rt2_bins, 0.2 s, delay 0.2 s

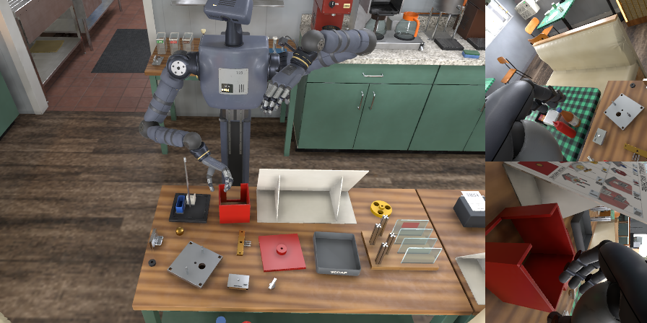R 446 -47 924, 63 3 -77, -5 100 0, 37, tips 15 21 124, 21 73 125, 4 73 125, -13 73 122, -28 75 109. L 491 152 1357, 12 -12 -98, -70 69 -17, 96, tips 15 12 123, 21 -106 124, 4 -106 125, -13 -107 122, -28 -104 102. Base. Camera 1528 59 2000, -76 -1 -65, -2 100 1

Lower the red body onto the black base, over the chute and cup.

0 128 128 128 128 128 128 156 128 128 128 128 128 128 128 128 128 128 128 128 128 128 128 128 128 128 128 128 128 0 128 128 128 128 128 128 128 128 128 128 128 128 128 128 128 128 128 128
